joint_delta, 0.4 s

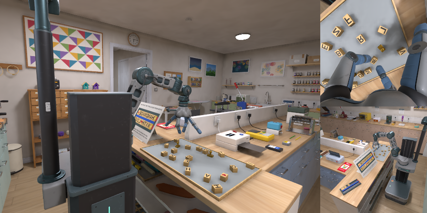R joints 103 -3 16 95 -1 69 -24, -43 -541 135, 1 1 -100, 25 -97 -1, 26, tips 0 -23 157, 124 0 138, 0 23 158, -125 0 138. Torso joints 575. Base. Camera -757 181 417, 79 -60 -13, -60 -80 3

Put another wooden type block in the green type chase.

R525539683281503529503499t500500500i500500500m500500499r500500500 B500500500
